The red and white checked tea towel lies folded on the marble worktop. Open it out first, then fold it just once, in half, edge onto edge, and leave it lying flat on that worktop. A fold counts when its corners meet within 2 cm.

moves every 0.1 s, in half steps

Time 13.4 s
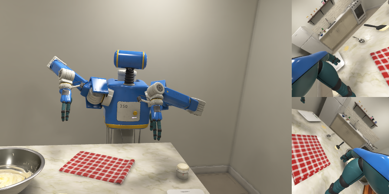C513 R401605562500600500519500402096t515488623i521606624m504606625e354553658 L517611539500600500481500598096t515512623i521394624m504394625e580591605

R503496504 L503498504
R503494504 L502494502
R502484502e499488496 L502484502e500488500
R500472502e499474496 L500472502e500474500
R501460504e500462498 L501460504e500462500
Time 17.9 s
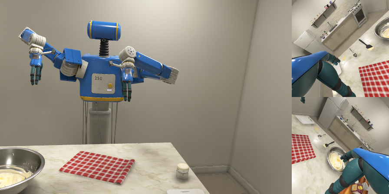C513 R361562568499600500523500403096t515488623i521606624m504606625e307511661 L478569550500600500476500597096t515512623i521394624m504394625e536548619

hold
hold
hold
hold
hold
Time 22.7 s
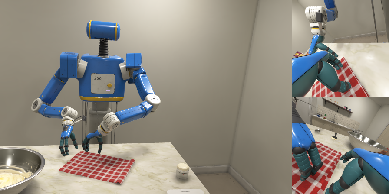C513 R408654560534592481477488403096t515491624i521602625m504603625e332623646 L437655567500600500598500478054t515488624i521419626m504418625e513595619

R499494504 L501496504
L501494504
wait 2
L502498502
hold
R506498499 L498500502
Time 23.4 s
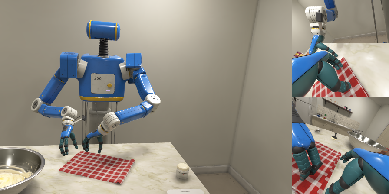C513 R408654561534592481477488403096t515491624i521602625m504603625e332623646 L437655567500600500598500478054t515488624i521419626m504418625e514595619

R513502496500502500500 L494502503
R519506495 L490506504
R521510493 L487508504498502500500
R517510493 L485510507
R510510498 L485510507
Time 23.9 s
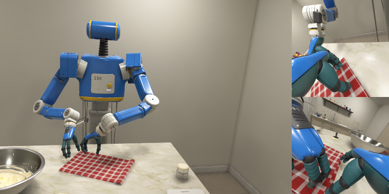C513 R412656559533592480476488404096t515491624i521602625m504603625e336625644 L434657568500600500597500477054t515488624i521419626m504418625e511596618

R504508501 L487508504
R500508502 L488504504
R500506502 L494502503
hold
L500498502500502500500
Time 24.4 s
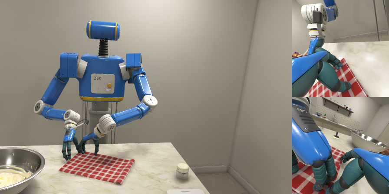C513 R412659558534592480476488404096t515491624i521602625m504603625e337625645 L432659568500600500597500477054t515488624i521419626m504418625e509597618

hold
hold
hold
R500498502
R500500502
R500502502
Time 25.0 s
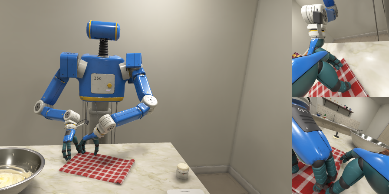C513 R412659558534592480476488404096t515491624i521602625m504603625e337625645 L432659568500600500597500476054t515488624i521419626m504418625e509597618

R503502504
hold
R500500502
R500500502
Rt499500500
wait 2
Rt498501500 L500498502
R502502502 L500502502500498500500
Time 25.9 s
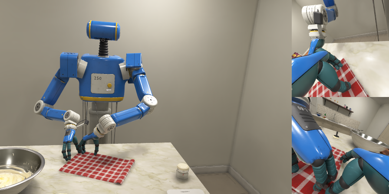C513 R412659558534592481476489404096t516491624i521602625m504603625e337625645 L432659568500600500597500476054t515488624i521419626m504418625e509597618

Rt498501499 L500504502
R500500502
R500500502498500500500t499503500 L500502502
Rt499505501 L500502502
L500504502
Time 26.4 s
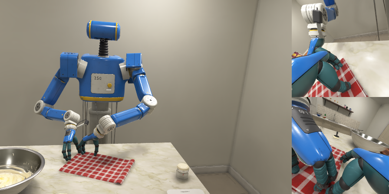C513 R412659559534592481476489404095t516492623i521602625m504603625e337625645 L432660568500600500597500477054t515488624i521419626m504419625e509597618

Li500499500
R500502500 L502502502
hold
Li500498500
hold
Lm499499500
Li501498500
Rt498503500 Lt499501500
hold
L502502502t500495500i500505500m500505500
L506502501500500498500
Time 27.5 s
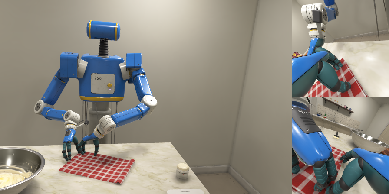C513 R412660559534592481476489404093t516494623i521602625m504603625e337625645 L432660568500600500597500477054t515487624i521419625m504419625e509598618

L510502500
L514502498t500496500i500505500m501505500
Rt497502501 L514502498t500496500i500505500m500505500
L514502498t500496500i500505500m500505500
L514502500t500496500i500505500m500505500
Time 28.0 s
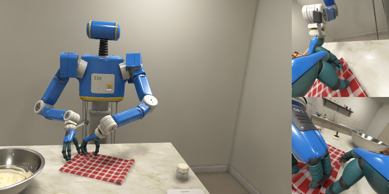C513 R412659559534592481476489404093t516495624i521602625m504603625e337625645 L434660567500600500597500477040t515480624i521423626m504427625e510597618

Rt497502500 L514502500t500496500i500505500m500505500
L514502498t500496500i500506500m500505500
L514504498t500496500i500506500m500505500
L516502497t500496500i500506500m500505500
Rt496502500 L516502499t500497500i500507499m500505500
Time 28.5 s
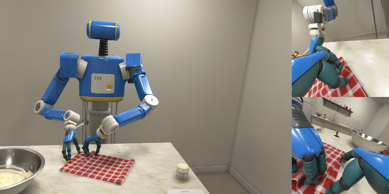C513 R412660559534592481476489404093t516495624i521602625m504603625e337625645 L436660567500600500597500477027t515474624i521428626m504435625e511597619

L516504499t500496500i500507499m500505500
L514504500t500496500i500507499m500505500
L514502498m500505500
L514502500t500497500i500505500m500505500
L512504500t500497500i500505500m500505500
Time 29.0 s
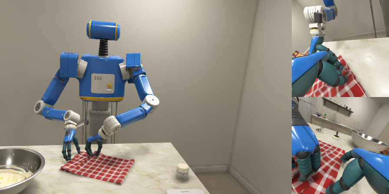C513 R412660559534592481476489404093t516495624i521602625m504603625e337625645 L439660566500600500597500477016t515468624i521433626m504443625e512597619

L508504501t500496500i500505500m500505500
Lt500496500i500502499m500505500
Lt500496500m500505500
L504502501t500496500m500506500
L504502501t500496500m500506500
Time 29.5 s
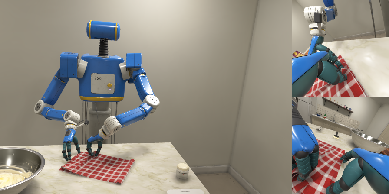C513 R412660559534592481476489404093t516495624i521602625m504603625e337625645 L439660566500600500597500477007t515464625i521434625m504450626e512597619

Lt500495500i500499500
Rt496502500 Lt500495500
Lt500493499
Lt500492499
Lt501490497i500504499m501505497
Lt502477491i499512497m501510495
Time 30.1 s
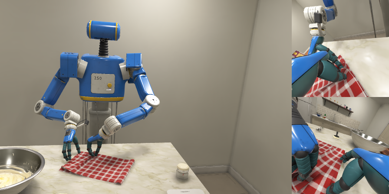C513 R412659559534592481476489404092t515495624i521602625m504603625e337625645 L439660566500600500597500477003t515460625i521435625m504450627e512597619

Lt504466483i499520493m502514492
Lt504466481i499519493m502515491
hold
Lt503470483
hold
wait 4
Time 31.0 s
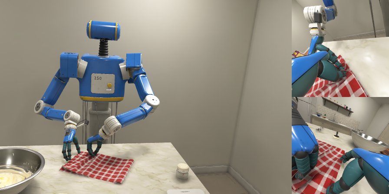C513 R412659559534592481476489404092t515495624i521602625m504603625e337625645 L439660566500600500597500477000t517455623i521440624m503451626e512597619

R486488500t497501500 L510470498503494506500
R470474501 L520434497504488512500
R460460501 L525402494503482518500
R458450501t502497500 L530384495503478520500
R460448501t502496500 L534368495504472522500
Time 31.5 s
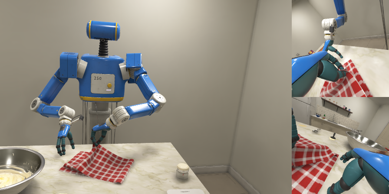C513 R404651558534592480476488404093t513494624i521602625m504603625e331622646 L444639564488599502599512492000t517454623i521440624m503451626e522594622

R466450502i500499500m500499500 L536356494502470524500e565466526
R478454502 L539348494500468526500e565460528
R490458500500498498500t501502501i500498500m500497500 L541342493500466526500
R502462498499496492500t501502501m500498500e484484486 L542342495500464524500
R508462497500492488500t501503500i500498500m500499500e482482487 L542340497498462523500
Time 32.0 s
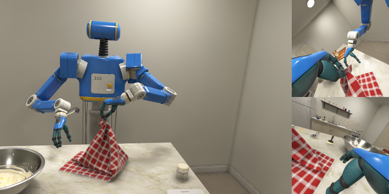C513 R400641558538591481478489403092t515493624i521600625m504600625e324617644 L454600562467594494592533521000t517454623i521440624m503451626e538584630

R509464494501488482500t500507501i500496501m500499500 L540344497497462519500
R511466492500484478500t500503500i500497500m500496500 L536348498498462514500
R513466490502482473500t500508501i500493501 L535360500500462512500
R515466490501480469500t500501500i500497500m500496500 L535366500502464510500
R518468487503480467500t500508501i500495501m500497501 L536368500508462511500e527424514
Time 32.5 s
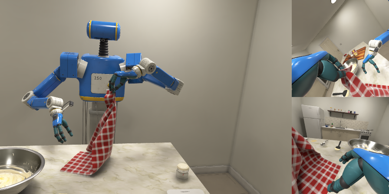C513 R405632555559580489491493401079t515501625i521594626m504596625e319611642 L463562561461590482575543550000t517454623i521440624m503451626e548568635

R520472487503480469500t500500499i500499499m500497500 L540368499515460516500e523422515
R522474484505480471500t500507500i500495500m500497500 L544366499518460523500e517428516
R522476484505480471500t500499499i500499499m500497499 L547368500521462529500e512438514
R524480486506482475500t500507500i500495500m500496500 L547374502520464535500e511446518
R524484488505484479500t500499500i500499500 L545380503518466538500e509454519
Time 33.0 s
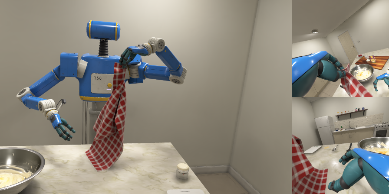C513 R411626551578563505508499400068t515506625i521588625m504591625e315604635 L474529560446582481541545579000t517454623i521440624m503452626e553550640

R526486488504486485500t500505500i500496500 L541384503515472540500e507460517
R524492488502488489500t500497500i500501500 L537396504512478539500e504474512
R525494490501490494500 L529412503510488535500e501486504
R527498490500492498500 L523426504507496529500
R531500489500492500500i500501500 L515438506508504523500
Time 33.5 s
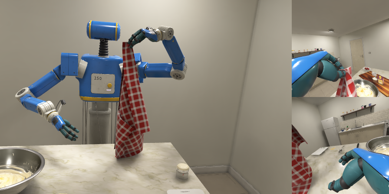C513 R418625548581557514517499401070t515505625i521589625m504590625e317603627 L481505560426564481517545588000t517453623i521439624m503452626e554543642

R533500489500492500500i500501500 L510446509511508520500
R531502491500492502500 L502450514519510517500
R533502491500494500500 L501454518525512514500
R531502491500494500500 L500456524529512514500
R531502491500494500500 L498460527532510511500
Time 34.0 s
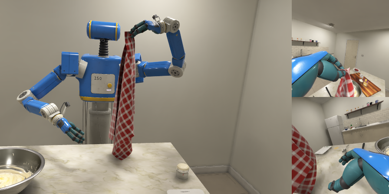C513 R426626545580558519523500403070t515504625i521589625m504590625e323604619 L482494564417556498519532593000t517453623i521439624m503452626e550538637

R527502494 L498466527534508509500
R525502494500496500500 L498472525532508507500
R519500495 L497480521525506504500
R516500497 L497486517518504501500
L498492511510502500500
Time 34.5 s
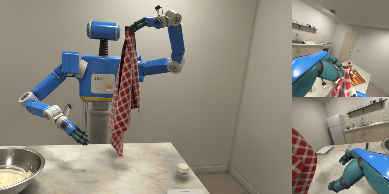C513 R432627543579558521526500403070t515504625i521589625m504590625e328606615 L481488570415550517524508597000t517453623i521439624m503452626e547532634

hold
hold
L499496504500500500500
hold
hold
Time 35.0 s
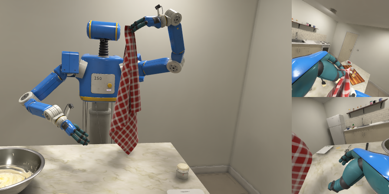C513 R432627543579558521526500403070t515504625i521589625m504590625e328606615 L481487570415549518524507597000t517453623i521439624m503452626e546531634

hold
hold
L501498504
hold
hold
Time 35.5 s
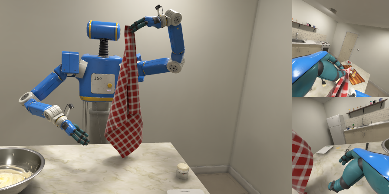C513 R432627543579558521526500403070t515504625i521589625m504590625e328606615 L481487570415549518524507597000t517453623i521439624m503452626e546531634

hold
hold
hold
hold
hold
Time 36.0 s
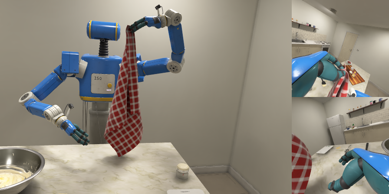C513 R432627543579558521526500403070t515504625i521589625m504590625e328606615 L481487570415549518524507597000t517453623i521439624m503452626e546531634

hold
hold
hold
hold
hold
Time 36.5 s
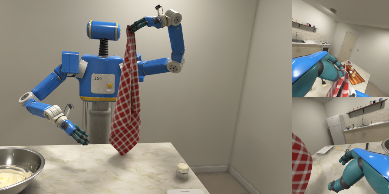C513 R432627543579558521526500403070t515504625i521589625m504590625e328606615 L481487570415549518524507597000t517453623i521439624m503452626e546531634

hold
hold
hold
hold
hold
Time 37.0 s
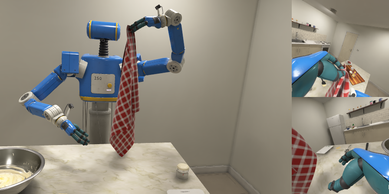C513 R432627543579558521526500403070t515504625i521589625m504590625e328606615 L481487570415549518524507597000t517453623i521439624m503452626e546531634

hold
hold
hold
hold
hold
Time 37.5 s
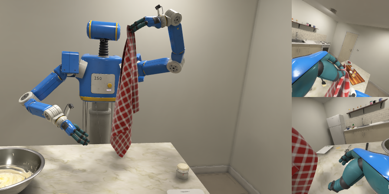C513 R432627543579558521526500403070t515504625i521589625m504590625e328606615 L481487570415549518524507597000t517453623i521439624m503452626e546531634

hold
hold
hold
hold
hold
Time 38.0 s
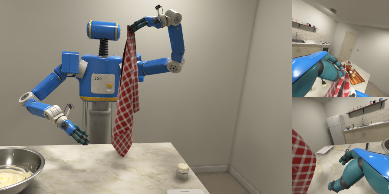C513 R432627543579558521526500403070t515504625i521589625m504590625e328606615 L481487570415549518524507597000t517453623i521439624m503452626e546531634

hold
hold
hold
hold
hold
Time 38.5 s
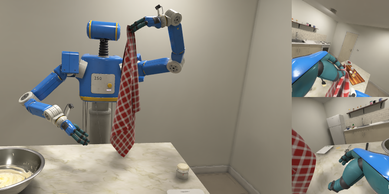C513 R432627543579558521526500403070t515504625i521589625m504590625e328606615 L481487570415549518524507597000t517453623i521439624m503452626e546531634

hold
hold
hold
hold
hold
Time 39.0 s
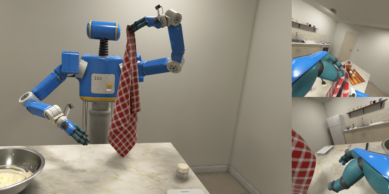C513 R432627543579558521526500403070t515504625i521589625m504590625e328606615 L481487570415549518524507597000t517453623i521439624m503452626e546531634

hold
hold
hold
hold
hold
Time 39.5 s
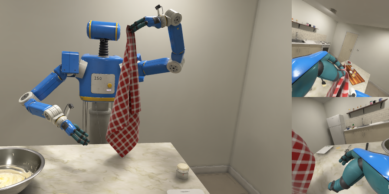C513 R432627543579558521526500403070t515504625i521589625m504590625e328606615 L481487570415549518524507597000t517453623i521439624m503452626e546531634

hold
hold
hold
hold
hold
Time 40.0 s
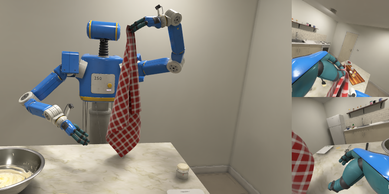C513 R432627543579558521526500403070t515504625i521589625m504590625e328606615 L481487570415549518524507597000t517453623i521439624m503452626e546531634

hold
hold
hold
hold
hold
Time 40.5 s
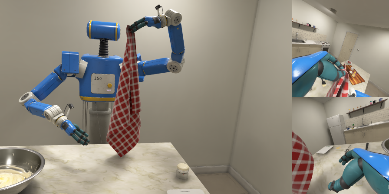C513 R432627543579558521526500403070t515504625i521589625m504590625e328606615 L481487570415549518524507597000t517453623i521439624m503452626e546531634

hold
hold
hold
hold
hold
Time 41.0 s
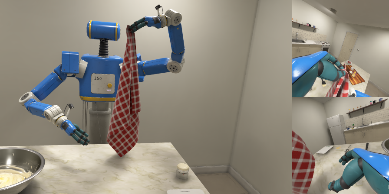C513 R432627543579558521526500403070t515504625i521589625m504590625e328606615 L481487570415549518524507597000t517453623i521439624m503452626e546531634

hold
hold
hold
hold
hold
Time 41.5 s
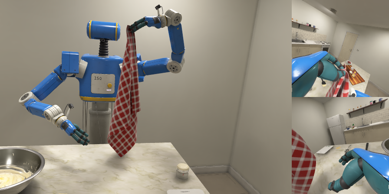C513 R432627543579558521526500403070t515504625i521589625m504590625e328606615 L481487570415549518524507597000t517453623i521439624m503452626e546531634

hold
hold
hold
hold
hold
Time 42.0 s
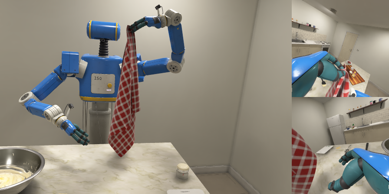C513 R432627543579558521526500403070t515504625i521589625m504590625e328606615 L481487570415549518524507597000t517453623i521439624m503452626e546531634

hold
hold
hold
hold
hold
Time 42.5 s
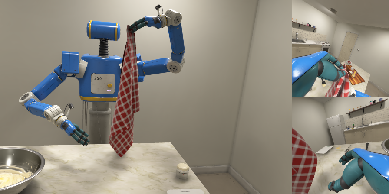C513 R432627543579558521526500403070t515504625i521589625m504590625e328606615 L481487570415549518524507597000t517453623i521439624m503452626e546531634

hold
hold
hold
hold
hold
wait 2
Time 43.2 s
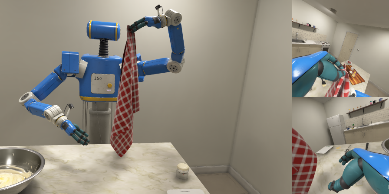C513 R432627543579558521526500403070t515504625i521589625m504590625e328606615 L481487570415549518524507597000t517453623i521439624m503452626e546531634

L498496502494504501500
L498494502488510500500
L498494502482514501500
L499492504476514502500
L499492504472516503500
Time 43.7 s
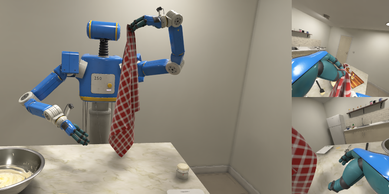C513 R432627543579558521526500403070t515504625i521589625m504590625e328606615 L481487570416551518533521592000t517453623i521439624m503452626e545533632

L499492504470518503500
R500496502 L497492505470520505500e489516480
L499490504471518507500e489518482
L498492502471518509500t502472484e489518482
L498492502471516509500e487524480
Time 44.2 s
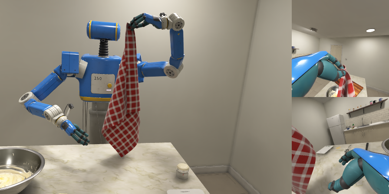C513 R432627543579558521526500403070t515504625i521589625m504590625e328606615 L481485570417552518544544578000t518453623i521439624m503452626e543538627

L499494504475516508500
L499494504479514507500
L499494504483510507500
L499494504487508506500
hold
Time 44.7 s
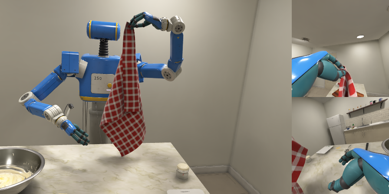C513 R432627543579558521526500403070t515504625i521589625m504590625e328606615 L481484570415550518549560564000t518452623i521439624m503452626e540542623

hold
hold
hold
L499498504
L497498505
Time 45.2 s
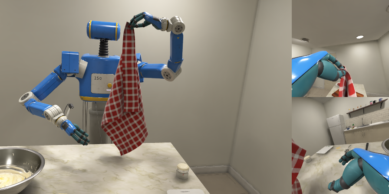C513 R432627543579558521526500403070t515504625i521589625m504590625e328606615 L481484570415549519549560563000t518452623i521439624m503452626e540543623

hold
hold
L499498504498500500500
hold
hold
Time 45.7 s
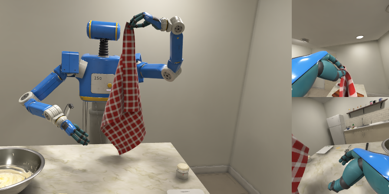C513 R432627543579558521526500403070t515504625i521589625m504590625e328606615 L481484570415549518549561562000t518452623i521439624m503452626e540543623

hold
hold
hold
hold
hold
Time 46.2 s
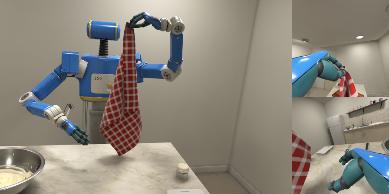C513 R432627543579558521526500403070t515504625i521589625m504590625e328606615 L481484570415549518549561562000t518452623i521439624m503452626e540543623

hold
hold
hold
hold
hold
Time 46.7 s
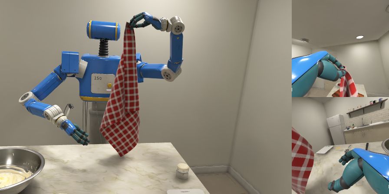C513 R432627543579558521526500403070t515504625i521589625m504590625e328606615 L481484570415549518549561562000t518452623i521439624m503452626e540543623

hold
hold
hold
hold
hold
